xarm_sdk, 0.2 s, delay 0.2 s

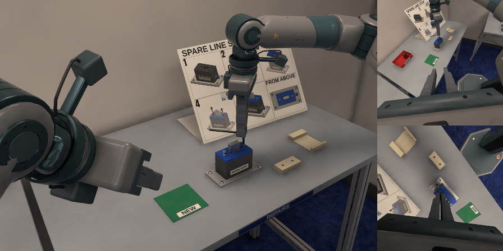R 533 -317 118, 1 0 -100, -37 93 0, 4. L 436 105 279, 18 -68 -71, -97 -26 0, 24. Base. Camera 122 359 586, 57 -65 -49, -77 -64 -5
right.set_servo_cartesian([533.1, -316.6, 118.4, 179.8, 0.4, -158.3])
right.set_gripper_position(29)
left.set_servo_cartesian([436.5, 104.7, 278.9, 180.0, -44.8, -75.0])
left.set_gripper_position(159)
base.move(0.0, 0.0, 0.0)

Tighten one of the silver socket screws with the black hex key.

right.set_servo_cartesian([532.2, -316.1, 108.7, 179.9, 0.4, -148.5])
right.set_gripper_position(0)
left.set_servo_cartesian([436.5, 104.6, 278.8, 179.9, -44.8, -75.0])
base.move(-0.1, 0.0, 0.0)
